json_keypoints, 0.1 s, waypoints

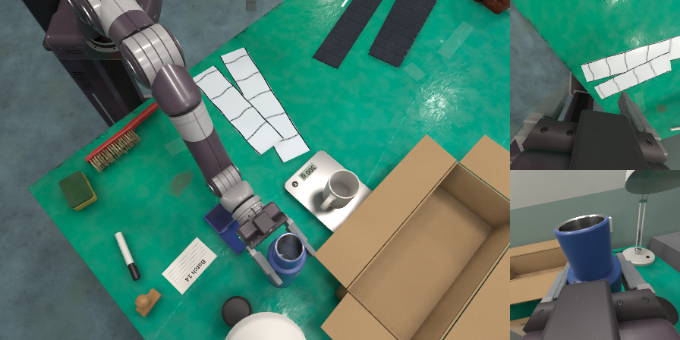R 499 -751 222, 64 -76 -11, -77 -64 2, 77. L 412 -48 271, 0 0 -100, 0 -100 0, 94. Camera 421 -848 908, 0 40 -92, 100 0 0
{"right": {"points": [422.2, -658.9, 234.3, 535.7, -719.5, 220.7, 461.5, -781.6, 222.7]}, "left": {"points": [412.0, -48.7, 391.0, 411.8, -105.3, 270.8, 411.8, 8.7, 271.1]}}

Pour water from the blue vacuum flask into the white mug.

{"right": {"points": [435.1, -636.3, 233.2, 542.0, -703.5, 213.7, 475.4, -757.4, 229.7]}, "left": {"points": [411.7, -47.8, 390.9, 411.7, -104.7, 270.8, 411.6, 9.3, 271.0]}}
